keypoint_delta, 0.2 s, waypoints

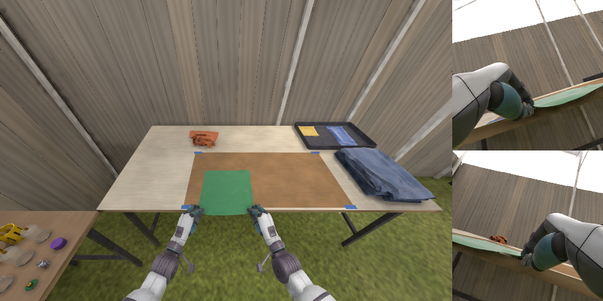R 127 737 357, -39 51 76, 0 -83 56, 0, tips 21 50 154, 30 65 155, 6 64 154. L -131 738 356, 39 52 76, 0 83 -56, 0, tips 20 -51 154, 30 -67 155, 5 -65 155. Base. Head 0 42. Camera 1551, 0 67 74, 100 0 0

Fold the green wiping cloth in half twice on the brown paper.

R500491502500500499500500499t504530488i499482492m501492496 L500489503500502499500502499t502492498i500507497m500503499 B500500500 E500500
